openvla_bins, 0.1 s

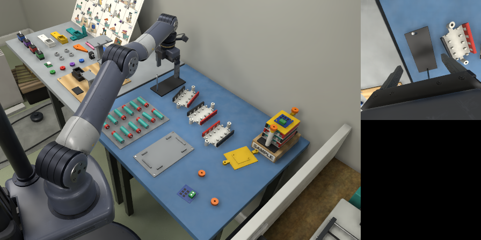R -59 -231 1366, -3 70 71, 71 52 -48, 104. Base. Camera 878, 4 -72 -70

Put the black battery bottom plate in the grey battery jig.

129 139 138 127 128 128 241 128 128 128
